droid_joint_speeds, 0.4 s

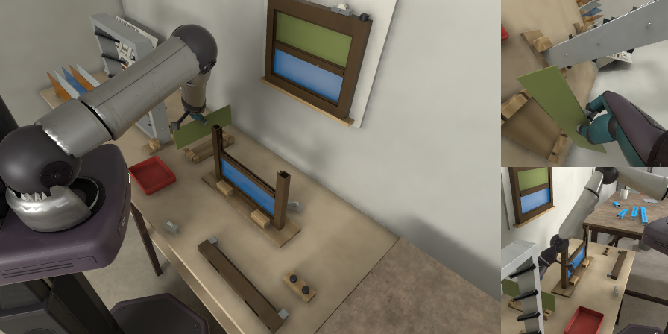R joints -38 78 35 76 -4 -7 -93, 345 599 127, 46 27 -85, -51 86 0, 0, tips 15 39 124, 24 53 126, 6 53 125, -10 41 57, -21 40 52. Torso joints 821. Camera 316 -446 845, 15 72 -68, 98 -20 0

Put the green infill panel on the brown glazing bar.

[0.05, -0.10, 0.03, 0.11, 0.04, -0.06, 0.04, 1.00, 0.000, 0.000, 0.000, 0.000, 0.000, 0.000, 0.000, 0.000, 0.000, -0.001, 0.003, -0.002, -0.001, 0.003, -0.003, 0.000]
